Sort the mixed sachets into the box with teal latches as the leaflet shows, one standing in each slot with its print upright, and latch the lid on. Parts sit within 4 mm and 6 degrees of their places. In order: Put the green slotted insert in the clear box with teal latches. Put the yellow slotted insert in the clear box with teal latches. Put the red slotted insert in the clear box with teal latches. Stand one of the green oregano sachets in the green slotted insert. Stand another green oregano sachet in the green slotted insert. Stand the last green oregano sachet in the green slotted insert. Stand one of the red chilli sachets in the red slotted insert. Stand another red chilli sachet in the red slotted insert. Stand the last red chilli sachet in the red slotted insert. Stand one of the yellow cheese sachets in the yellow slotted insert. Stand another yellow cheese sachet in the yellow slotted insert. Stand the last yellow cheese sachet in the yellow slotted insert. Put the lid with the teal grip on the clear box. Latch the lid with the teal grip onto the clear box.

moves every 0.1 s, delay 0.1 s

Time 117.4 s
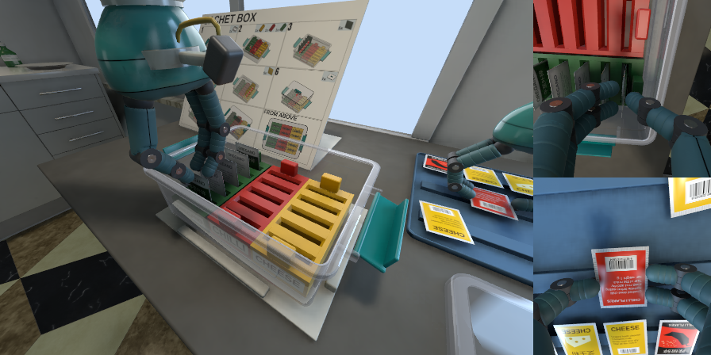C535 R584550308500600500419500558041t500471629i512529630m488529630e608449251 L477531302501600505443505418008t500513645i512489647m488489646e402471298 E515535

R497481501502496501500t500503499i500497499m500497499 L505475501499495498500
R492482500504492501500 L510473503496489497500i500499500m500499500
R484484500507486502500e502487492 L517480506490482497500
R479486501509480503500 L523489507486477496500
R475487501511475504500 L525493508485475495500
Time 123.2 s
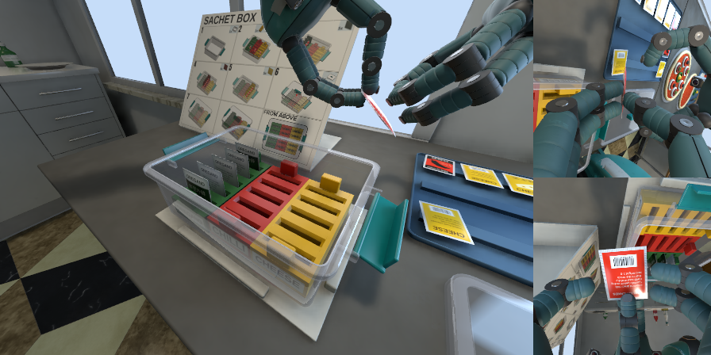C535 R536514310439574528457498410049t500467630i512533632m488533632e619452239 L526511313565572475569431479000t500509645i512493646m488493646e417476303 E515535

R523513512488525497500t500503499i500497499m500497499 L487499500495476517500
R524515513487527497500t500505499i500496499m500496499 L486499499495474519500
R525515513487527496500 L485500499495473520500
R525514513487527496500t500497500i500501499m500501499 L486499500494472520500
R525514514487528496500 L486499500494472520500
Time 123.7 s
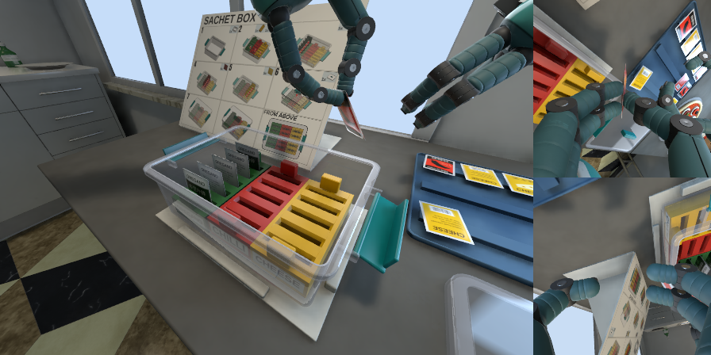C535 R549521316457584534422485439041t500472629i512529632m488529632e616445240 L518511313547588493587455519000t500509645i512493646m488493646e417462303 E515535

R526515514487528496500 L486499500494472520500
R525516513486528496500e484494517 L486499501495472520500
R525515514487528496500e483496519 L487499501495473520500
R525515515487528496500e482501519 L488500501495475518500
R525516514487527497500e482506520 L490504500496479515500
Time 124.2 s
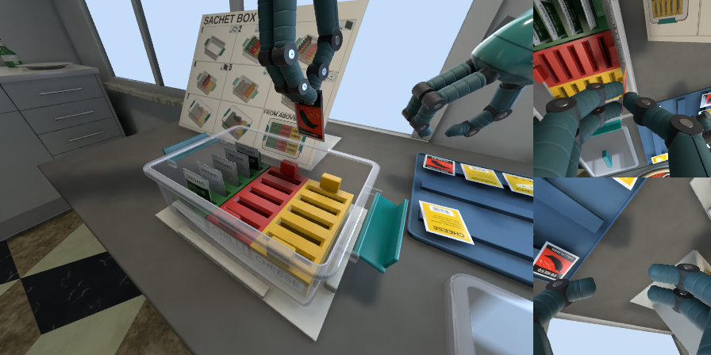C535 R564529324480594528402482490047t500467629i512531631m488531631e608442248 L510511313514599499575490565000t500509645i512493646m488493646e428451304 E515535

R525515514487527497500 L493507500497484511500
R525517513487527496500 L496518500498491507500
R524514513487526496500 L498522501499496503500
R520512512489522497500 L499522500
R517511509491518497500 L500519500
